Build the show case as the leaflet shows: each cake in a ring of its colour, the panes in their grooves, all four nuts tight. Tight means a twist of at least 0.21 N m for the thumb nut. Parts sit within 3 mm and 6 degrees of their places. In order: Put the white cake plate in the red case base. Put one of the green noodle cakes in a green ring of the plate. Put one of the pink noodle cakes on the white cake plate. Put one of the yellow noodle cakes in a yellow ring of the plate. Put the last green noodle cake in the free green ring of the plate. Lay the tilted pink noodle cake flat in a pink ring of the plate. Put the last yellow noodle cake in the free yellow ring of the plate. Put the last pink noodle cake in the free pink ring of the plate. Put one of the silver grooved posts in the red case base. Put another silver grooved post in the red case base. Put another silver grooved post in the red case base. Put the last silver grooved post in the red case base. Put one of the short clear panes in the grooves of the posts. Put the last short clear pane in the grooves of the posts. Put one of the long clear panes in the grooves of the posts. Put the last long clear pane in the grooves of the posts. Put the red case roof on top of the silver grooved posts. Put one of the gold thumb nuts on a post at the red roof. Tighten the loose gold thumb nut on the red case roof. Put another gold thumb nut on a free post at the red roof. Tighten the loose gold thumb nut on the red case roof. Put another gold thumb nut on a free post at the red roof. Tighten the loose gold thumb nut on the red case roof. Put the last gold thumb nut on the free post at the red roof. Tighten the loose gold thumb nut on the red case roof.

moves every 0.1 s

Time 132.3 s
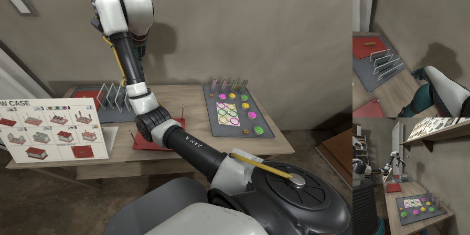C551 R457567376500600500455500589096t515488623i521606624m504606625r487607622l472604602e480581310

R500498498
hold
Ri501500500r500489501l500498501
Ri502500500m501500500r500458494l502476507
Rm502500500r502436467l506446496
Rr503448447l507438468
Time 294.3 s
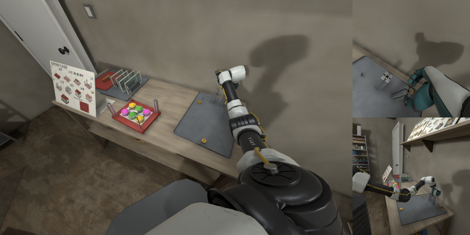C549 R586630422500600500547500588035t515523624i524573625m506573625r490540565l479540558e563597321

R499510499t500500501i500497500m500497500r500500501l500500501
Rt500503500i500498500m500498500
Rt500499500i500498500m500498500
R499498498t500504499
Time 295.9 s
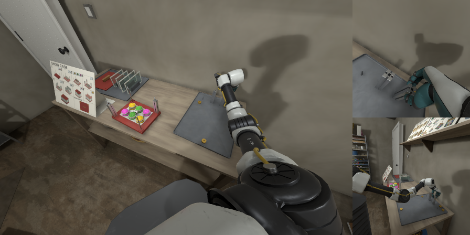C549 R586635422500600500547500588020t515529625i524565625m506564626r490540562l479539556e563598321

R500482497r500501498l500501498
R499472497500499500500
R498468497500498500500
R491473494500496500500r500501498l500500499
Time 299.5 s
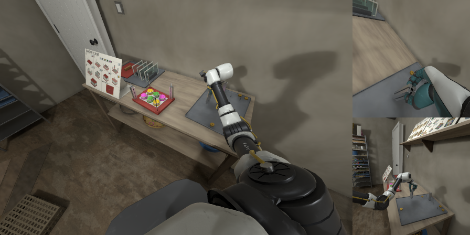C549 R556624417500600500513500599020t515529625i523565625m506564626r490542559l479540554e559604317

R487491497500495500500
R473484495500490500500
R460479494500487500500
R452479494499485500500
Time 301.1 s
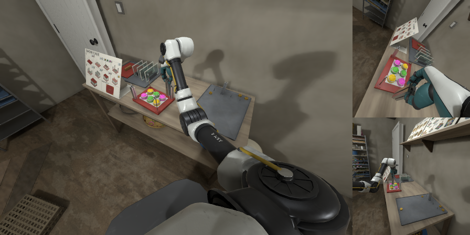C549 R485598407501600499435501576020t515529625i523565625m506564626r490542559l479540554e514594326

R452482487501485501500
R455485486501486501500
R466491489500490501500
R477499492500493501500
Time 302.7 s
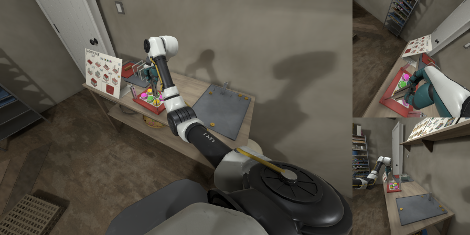C549 R465596401500600503418499557020t515529625i523565625m506564626r490542559l479540554e503590324

R499498498
R499497499
hold
R500498499
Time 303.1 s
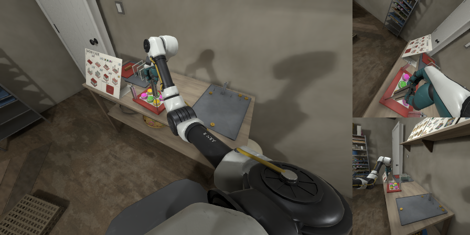C549 R465596401500600502418499557020t514529624i523564625m506564626r490542559l479540554e503589324

hold
R500498498
hold
R500496499501501500500
R500492499502502501500
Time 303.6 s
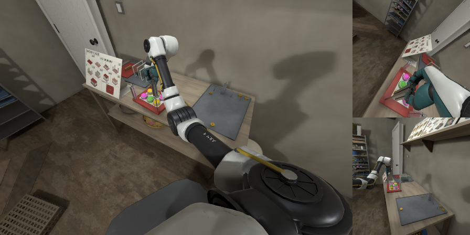C549 R465596401500600502418499557020t514529624i523564625m506564626r490542559l479540554e503590324

R499491498502502502500
hold
hold
hold
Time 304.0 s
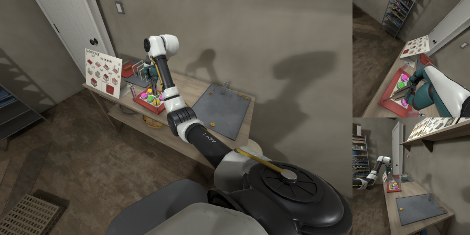C549 R465594402499600504419496559020t514529624i523564625m506564626r490542559l479540554e503590324

hold
Rt501506499
R500499498
R499501497499501500500
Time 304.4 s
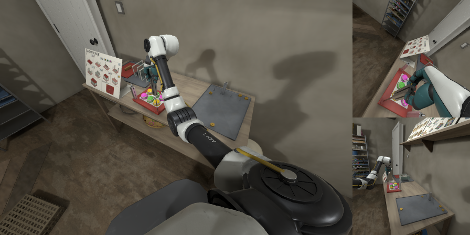C549 R465594401499600504419496559020t515529624i523564625m506564626r490542559l479540554e503590324

R499503497
R500504498
R500504498501500500500
R500503497
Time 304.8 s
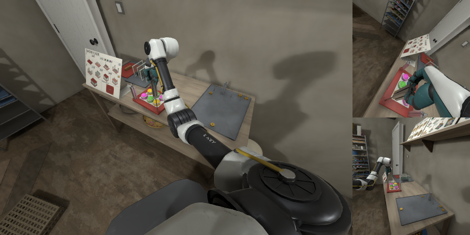C549 R465597401499600504420497560020t515529624i523564625m506564626r490542559l479540554e503592323

R500503496502500500500
R500503495503500500500
R500504495503500500500
R499503496
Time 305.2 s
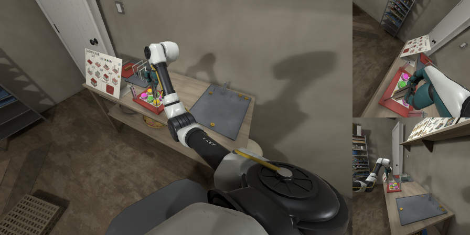C549 R465599400498600507420495559020t515529624i523564625m506564626r490542559l479540554e503595321

R499504497
R499503498
R499503499
R499503499
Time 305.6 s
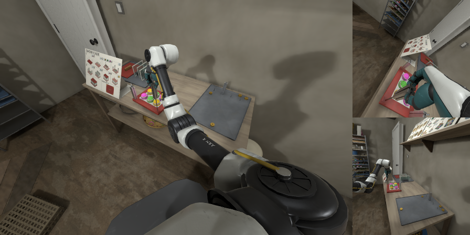C549 R465601400498600507420495559020t515529624i523564625m506564626r490542559l479540554e503597320

R499502499
hold
hold
R500500499499500500500
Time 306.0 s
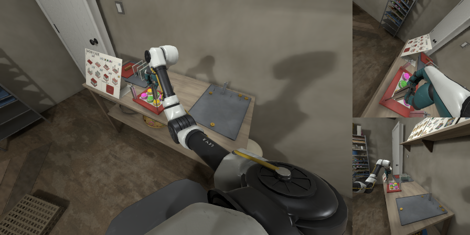C549 R465602400498600507420495559020t515529624i523564625m506564626r490542559l479540554e503597320

R500513501498499500500t501511497i500496499m499494497
R500527503497498500500t502514497i500495499m499493497r499501499l500501499
R500538502t502514496r499501498l500501498
R500540501500499500500i499494498
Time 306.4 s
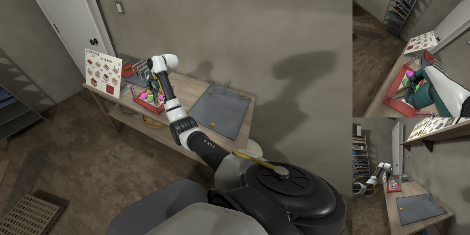C549 R465614401498600503419497558019t516530624i524565626m506564625r490542557l478541552e505599319

R500538500502500500500r500501498
R499531500503500500500
R499520499503500500500
R500512498504500501500
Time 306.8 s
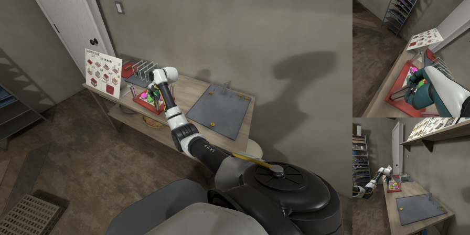C549 R465626402498600507418495558019t516530624i524564625m506564625r490543556l478541552e507605315

R500507498504500501500
R500506498503500500500t500512497l500501499
R499504498502500500500
R499503498500500500500
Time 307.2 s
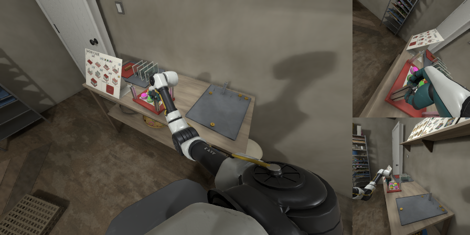C549 R465629402498599510419493557019t515530624i524564625m506564625r490543556l478542551e508608313

R499500498496500500500
R500498498492500499500
R500497499494500499500
hold
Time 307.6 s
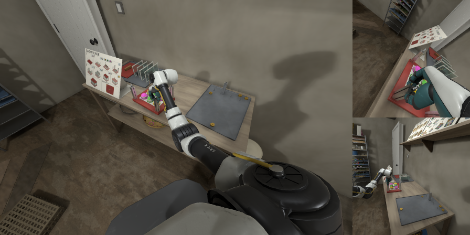C549 R465630401499600502418498558019t515530624i524564625m506564625r490543556l478542551e507606315

hold
hold
R500498498t500506499i500497500m500496499
Rt500499500i500499500m500499500
Rt500498500i500502500m500502500
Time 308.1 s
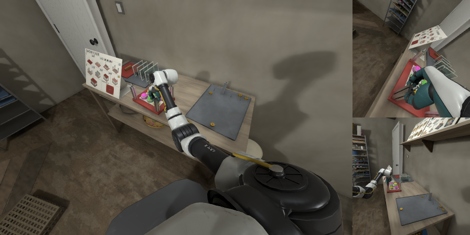C549 R465630401499600502418498558021t515529625i524565626m506565626r490543556l478542551e507606315

Rt500496500i500504500m500504500
Rt500492500i500508500m500508500r500499502l500499501
Rt500493500m500507500r500500504l501498505
Rt500496500i500503500m500504500r500499505l500499503
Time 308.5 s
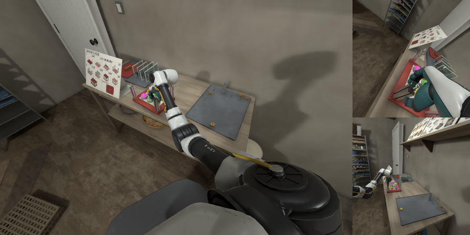C549 R465630401499600502418498558036t515521625i524573626m506573626r490543559l478541554e507606315

Rr500497505l501498505
Rr500497504l500500503
Rr500498503
R500491498r500500502l500500502
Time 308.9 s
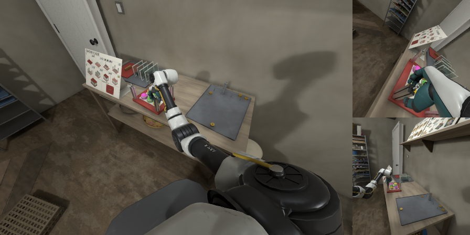C549 R465630401499600502418498558036t515521625i524572626m506573626r490539564l478540557e507606315

R500479498m501500500r500500502
R500468499500501500500
R501463500500502500500r500501502l501500501
R512467501499505500500t500499500i500501500m500501500
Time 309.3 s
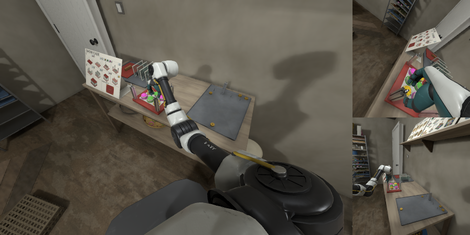C549 R466617401499600502420498560036t515521625i524572626m507573626r490540566l479540559e506602318

R532476503499510500500l501499501
R548487506499513500500t500497500i500503500m500502500
R554497508499512500500
R554502508499510500500
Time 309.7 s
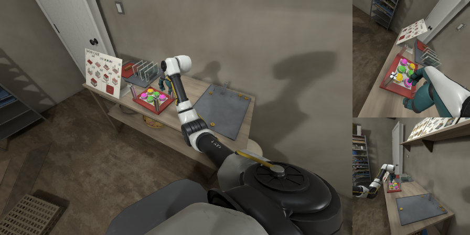C549 R485614405499600501431498572041t515519625i524575626m507575626r490540566l479539560e516604320

R555506508499510499500
R556507508500511499500
R556507508500512499500
R556506507501513499500
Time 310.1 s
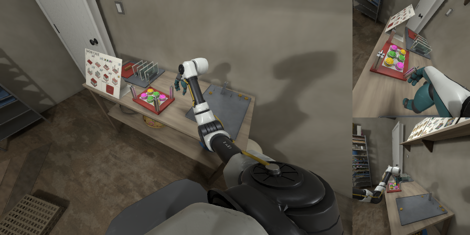C549 R508617408500600500443500582042t515518625i524575626m507575626r490540566l479539560e534607321

R557506506501514499500
R557506505501515499500
R556505504501516500500
R556504503501516500500
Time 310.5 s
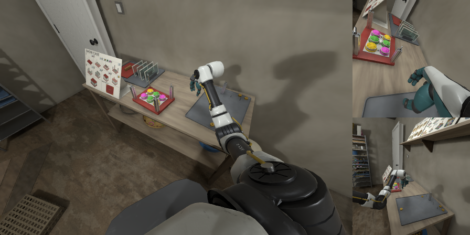C549 R532620411501600502462499593042t515518625i524575626m507575626r490540566l479539560e552607318

R558503503501517500500
R558502503500517500500
R557502503499517501500
R557502503499517501500
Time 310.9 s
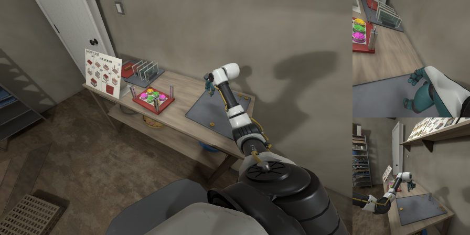C549 R556622413500600501486499599042t515518625i524575626m507575626r490540566l479539560e568603314

R556503502500516501500
R548502501500514500500
R536500500500511500500
R521499499500507500500
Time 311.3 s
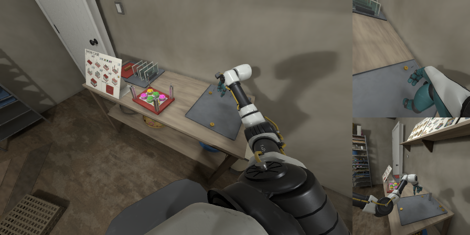C549 R573623414499600501503499600042t515518625i524575626m507575626r490540566l479539560e578598312

R509499499
hold
hold
hold
hold
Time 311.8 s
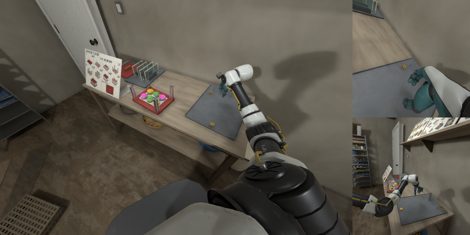C549 R575624414499600501506499600042t515518625i524575626m507575626r490540566l479539560e579597311

B503501499
B509503497
B516504494
B523506491
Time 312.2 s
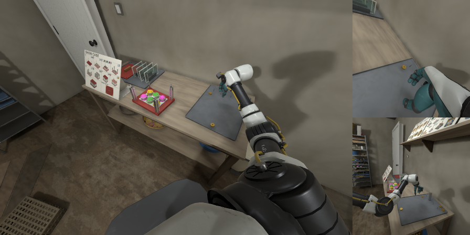C549 R575623414499600501506499600042t515518625i524575626m507575626r490540566l479539560e578597312

B529508489
B534510488
B539511486
B543511484
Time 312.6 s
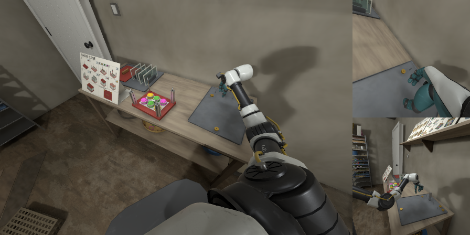C549 R575623414499600501506499600042t515518625i524575626m507575626r490540566l479539560e578597312

B546512483
B549513482
B550513481
B551514481
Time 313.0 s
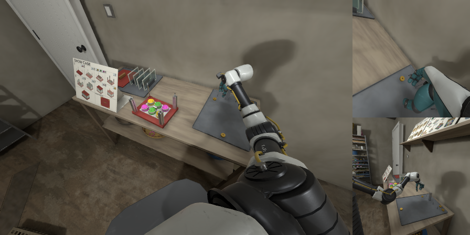C549 R575624414499600501506499600042t515518625i524575626m507575626r490540566l479539560e579597311

B550514482
B549513482
B547512482
B544512483
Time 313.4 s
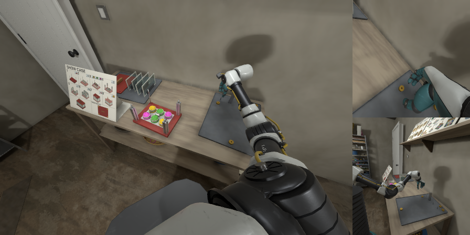C549 R575623414499600501506499600042t515518625i524575626m507575626r490540566l479539560e579597311

R500498498 B540511485
B536510487
B531508489
B525507491
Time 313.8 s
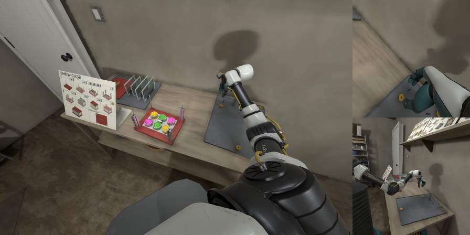C549 R576624413499600501506499600042t515518625i524575626m507575626r490540566l479539560e580597310

B518505493
B511503496
B505501498
hold
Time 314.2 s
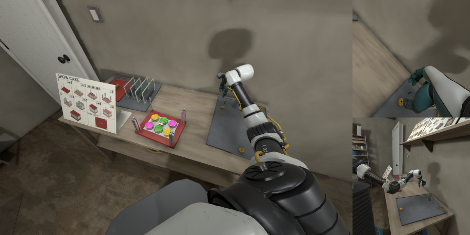C549 R576623413499600501506499600042t515518625i524575626m507575626r490540566l479539560e580597310

hold
hold
hold
R514498503500502500500
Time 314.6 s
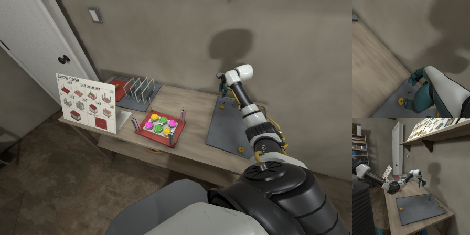C549 R575624414499600501506499600042t515518625i524575626m507575626r490540566l479539560e579597311

R531498507499505500500
R546498509499510499500
R552498509500514499500
R554495507500516499500
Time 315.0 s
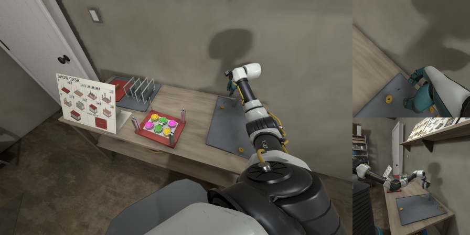C549 R592624417499600499518501598042t515518625i524575626m507575626r490540566l479539560e578593315

R551494504501516499500
R539500501501513499500
R525506499501509499500
R511506498500505499500
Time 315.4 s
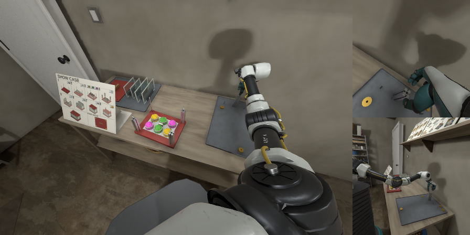C549 R609625419499600500536500593042t515518625i524575626m507575626r490540566l479539560e575587320

hold
hold
hold
R500508497t501505499i500498499m500498499r500500499
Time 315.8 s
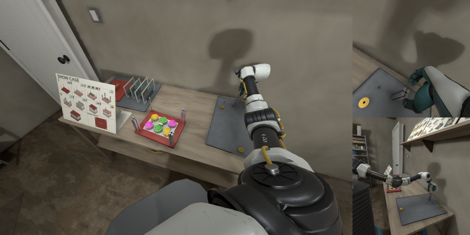C549 R610625419500600500537500593042t515518625i524575626m507575626r490540566l479539560e575587320

R500517497501500500500t501507499i500497499m500496499r500500497l500500498
R499521497t500503500i500499500m500499500r500500499l500501500
R499517497t500504499i500498500m500498499r500500499l500500499
R499510497t500500501i500497500m500498500r500500501l500500501
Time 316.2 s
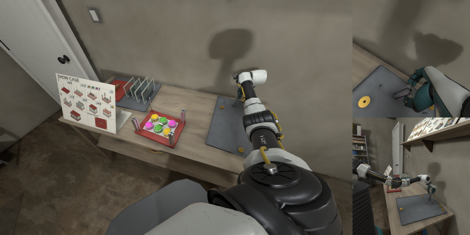C549 R610634419500600500537500593034t515523624i524573625m507572625r490540565l479539559e574590319

Rt500502500i500499500m500498500
Rt500503500i500499500m500498500r500500498l500500498
R499497497t500501500m499500500r500500501l500500501
Rt500504499i500498500m500498500r500500499l500500499
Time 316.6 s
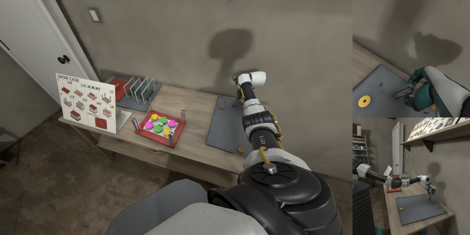C549 R610635419500600500537500593029t515526624i524571625m506570625r490540564l479539558e574590319

Rt500503500i500496500m500496500r500500502l500500502
hold
Rt500502501i500496501m500496501
Rt500502500i500496500m500496500
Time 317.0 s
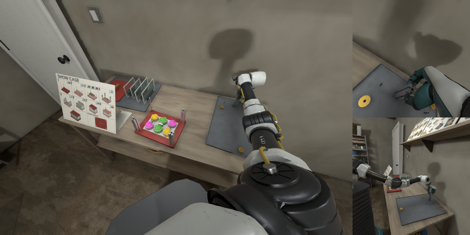C549 R610635419500600500537500593023t515529624i524567626m506566626r490540566l478539560e574590319

Rt500503500i500495500m500501500
Rt500499500i500494500m500501500
Rt500504499i500498499m500497499r500500499l501500499
Rt500506498i499498499r500500497l501500497
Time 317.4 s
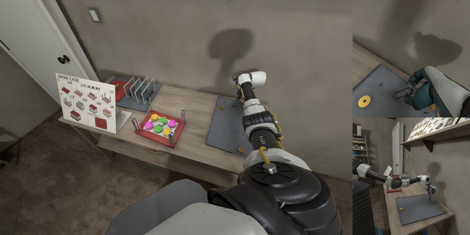C549 R610635419500600500537500593022t515528625i524564626m506566625r490540566l479539560e574590319

Rt501508498m500496499
Ri499497499r500500497l500500497
R499491498r500500497l500500498
R499478498t500506499r500500497l500500498
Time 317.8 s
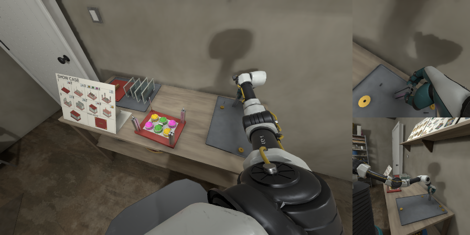C549 R610633419500600500537500593020t515529624i524565625m506565625r490540562l479539556e574590319

R496468497500499500500
R491467496500497500500r500501498l500501498
R479473496500493500500
R464477495499487500500
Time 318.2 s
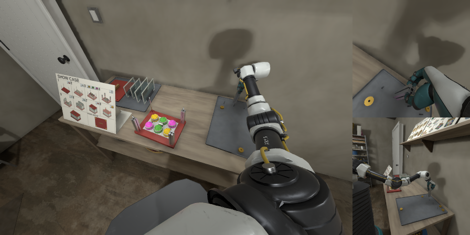C549 R604622418500600500531500595020t515529624i524565625m507565625r490541560l478540554e577589318

R451483494499483500500
R445485495499482500500
R443487495499482500500
R444487495499481501500
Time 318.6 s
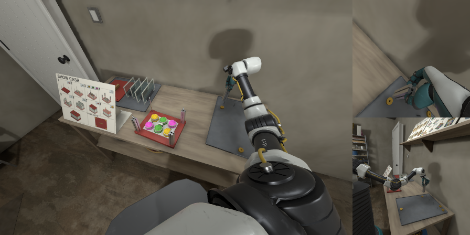C549 R585617417501600499509501600020t515529624i524565625m507565625r490541559l478540554e577592316

R445488493499481501500
R444487493500481501500
R443487492500481501500
R444486493500481501500
